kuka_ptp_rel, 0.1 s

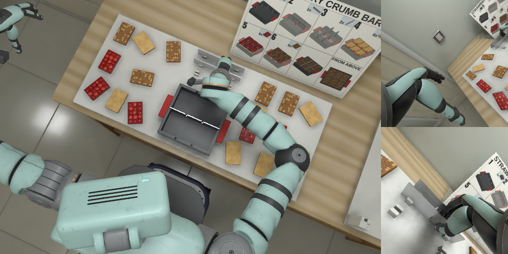R joints 79 32 -70 93 62 -95 108, 578 -14 47, 12 0 -99, 99 0 12, 15, tips 13 25 104, 18 53 105, 4 53 105. L joints -12 99 65 107 140 -118 64, 356 434 363, 0 0 -100, -100 0 0, 81, tips 13 9 104, 18 -88 105, 3 -88 105. Torso joints 243. Base. Camera 181 -77 1112, 16 7 -98, 41 -91 0

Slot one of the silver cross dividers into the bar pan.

R: GRIP(6.7)
R: SET_thumb({thumb_x 0.8, thumb_y 1.4, thumb_z -0.7})
R: SET_index({index_x 0.0, index_y -1.9, index_z 0.1})
R: SET_middle({middle_x 0.0, middle_y -1.0, middle_z 0.1})
L: GRIP(62.8)
L: SET_thumb({thumb_x 0.0, thumb_y -1.1, thumb_z 0.3})
L: SET_index({index_x -0.1, index_y 2.5, index_z 0.5})
L: SET_middle({middle_x 0.0, middle_y 2.3, middle_z 0.0})
